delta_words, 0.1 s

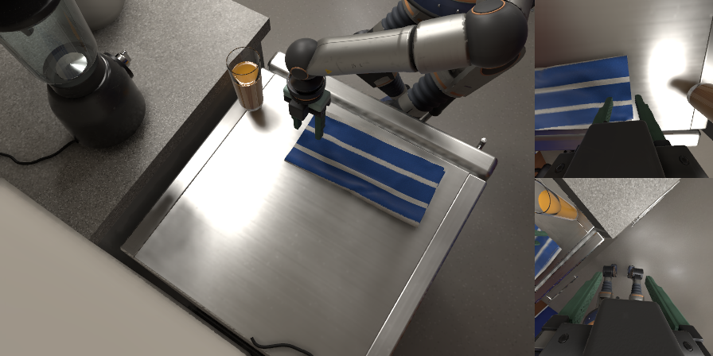R -19 685 840, 0 100 0, -19 0 98, 80. L 7 907 507, 1 100 -2, -84 2 54, 40. Camera 941, -8 91 40, 100 9 0

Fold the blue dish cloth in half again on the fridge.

L left 1 down 2 near 1 tipaway 0
